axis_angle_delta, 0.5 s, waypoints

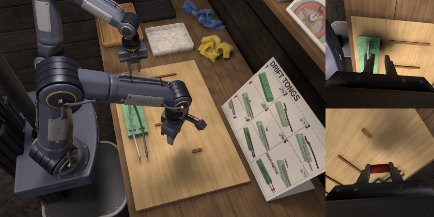R 452 -207 130, 0 1 -100, -66 -75 -1, 46. L 378 146 123, 0 0 -100, 100 0 0, 25. Base. Camera 295 -640 927, 15 56 -81, 97 -25 1

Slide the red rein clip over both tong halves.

right position: -10.1 -3.1 -2.6; rotation: -0.01 0.00 -1.00 42.4; gripper: 3.6
left position: 0.0 0.0 0.0; rotation: 0.50 -0.83 -0.25 0.1
base: 0.0 0.0 0.0
